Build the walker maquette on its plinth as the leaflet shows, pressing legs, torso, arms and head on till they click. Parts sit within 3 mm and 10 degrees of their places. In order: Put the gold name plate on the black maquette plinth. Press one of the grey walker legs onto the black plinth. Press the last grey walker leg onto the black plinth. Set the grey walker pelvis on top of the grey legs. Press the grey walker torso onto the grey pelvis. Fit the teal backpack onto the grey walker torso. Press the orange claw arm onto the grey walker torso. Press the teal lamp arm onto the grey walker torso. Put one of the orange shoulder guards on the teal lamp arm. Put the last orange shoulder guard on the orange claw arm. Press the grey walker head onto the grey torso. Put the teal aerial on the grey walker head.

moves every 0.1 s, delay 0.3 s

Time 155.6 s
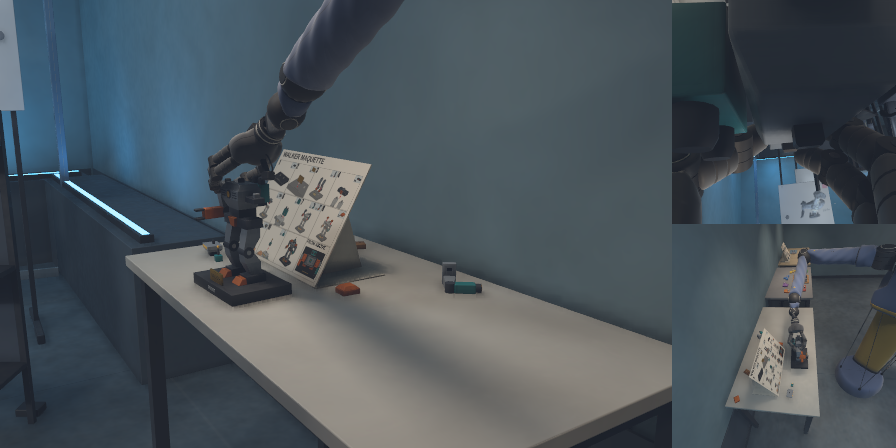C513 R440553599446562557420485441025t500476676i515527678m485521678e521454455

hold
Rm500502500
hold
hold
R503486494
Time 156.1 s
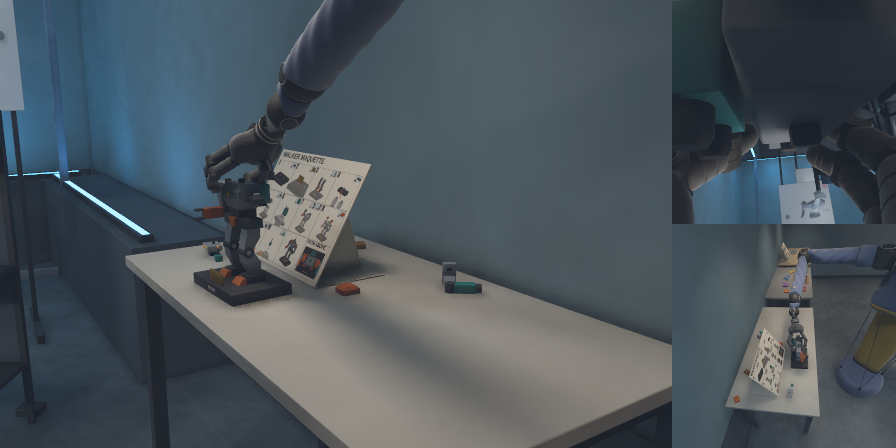C513 R440553599446562557420485441044t500466677i515532678m485532678e521454455

R506473490
R506463490
R503460494e503487489
R500458498
R498460501
R497474500
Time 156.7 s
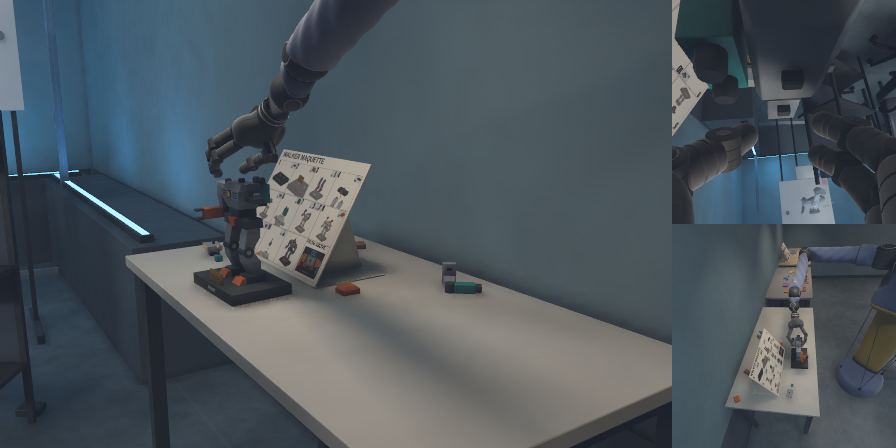C513 R443544596446561558420485442044t500466677i515533678m485533678e523452449

R498490499
hold
hold
hold
hold
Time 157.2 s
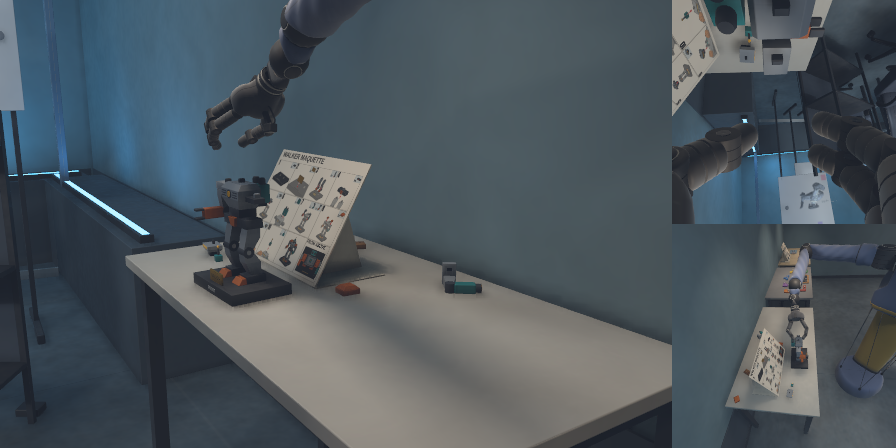C513 R443529596446562557420485442044t500466677i515533678m485533678e523447446

R499498498
B501501500
R499498497
R499499497 B502501500
R500499497 B502502501
R500499497 B502502500
